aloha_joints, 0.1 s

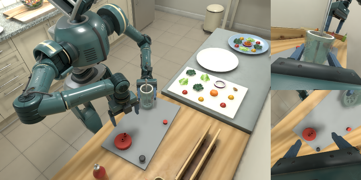R joints 105 50 -105 114 -82 83 -93, 415 -195 1008, 0 1 -100, 41 91 1, 104. L joints 14 41 -54 117 -48 1 -97, 403 -1 947, 53 -85 0, -85 -53 -1, 71. Torso joints 422. Base. Camera 791 -590 1715, -43 56 -71, 83 55 -7
[0.252, 0.724, -0.945, 2.043, -0.839, 0.013, -1.693, 0.64, 1.832, 0.865, -1.825, 1.989, -1.437, 1.447, -1.620, 0.94, 0.422, 0.000, 0.000, 0.000]

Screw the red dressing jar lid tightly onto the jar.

[0.251, 0.723, -0.945, 2.043, -0.840, 0.013, -1.693, 0.50, 1.806, 0.914, -1.836, 1.996, -1.477, 1.440, -1.811, 0.94, 0.422, 0.000, 0.000, 0.000]
